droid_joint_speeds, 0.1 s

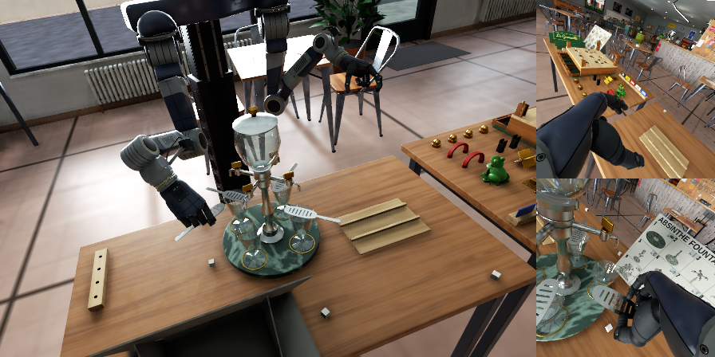R joints 16 35 21 82 22 -96 -38, 534 -336 177, -6 21 -98, 98 21 -1, 17, tips 17 24 107, 17 67 107, 6 44 65, -10 42 57, -22 41 52. L joints -24 4 67 134 29 -80 41, 431 324 313, 67 -46 -58, -57 -82 0, 85, tips 15 4 124, 24 -96 126, 7 -96 125, -10 -40 66, -21 -39 59. Torso joints 593. Base. Camera 1172 -470 765, -70 37 -61, 53 84 -10

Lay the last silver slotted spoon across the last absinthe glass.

[0.03, 0.59, -0.15, -1.07, 0.10, 0.18, -0.39, 0.86, 0.000, 0.000, 0.000, 0.000, 0.000, 0.000, 0.000, 0.000, 0.000, 0.000, 0.000, 0.000, 0.000, 0.000, 0.000, 0.00, 0.00, 0.00, 0.00, 0.00, 0.00, 0.00, 0.12, 0.000, 0.000, 0.000, 0.000, 0.000, 0.000, 0.000, 0.000, 0.000, 0.000, 0.000, 0.000, 0.000, 0.000, 0.000, 0.000, 0.000, 0.000, 0.00]
